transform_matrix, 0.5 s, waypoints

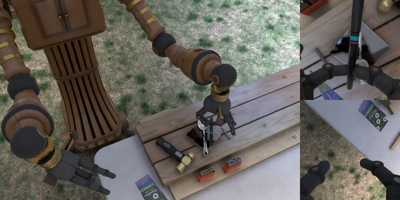R 725 -120 950, 14 31 -94, 64 70 32, 48, tips 0 -42 145, 23 103 129, 0 24 147, -23 103 129. L 682 372 871, 12 -6 -99, -56 -83 -1, 3, tips 0 13 128, 23 -79 145, 0 -8 130, -23 -84 143. Camera 1084 -63 1713, -56 26 -79, 41 91 0
right matrix: -0.759 0.635 0.143 0.725 0.644 0.701 0.307 -0.120 0.095 0.325 -0.941 0.950; gripper: 0.048; thumb: 0.000 -0.042 0.145; index: 0.023 0.103 0.129; middle: 0.000 0.024 0.147; ring: -0.023 0.103 0.129
left matrix: 0.819 -0.561 0.119 0.682 -0.558 -0.827 -0.064 0.372 0.134 -0.015 -0.991 0.871; gripper: 0.003; thumb: 0.000 0.013 0.128; index: 0.023 -0.079 0.145; middle: 0.000 -0.008 0.130; ring: -0.023 -0.084 0.143

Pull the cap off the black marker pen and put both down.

right matrix: -0.530 0.828 0.183 0.732 0.795 0.411 0.446 -0.062 0.294 0.382 -0.876 0.968; gripper: 0.027; thumb: 0.000 -0.030 0.144; index: 0.023 0.102 0.130; middle: 0.000 0.015 0.146; ring: -0.023 0.102 0.130
left matrix: 0.435 -0.888 0.148 0.711 -0.859 -0.459 -0.227 0.252 0.270 -0.029 -0.963 0.874; gripper: 0.000; thumb: 0.000 0.003 0.122; middle: 0.000 0.010 0.118; ring: -0.023 -0.088 0.140
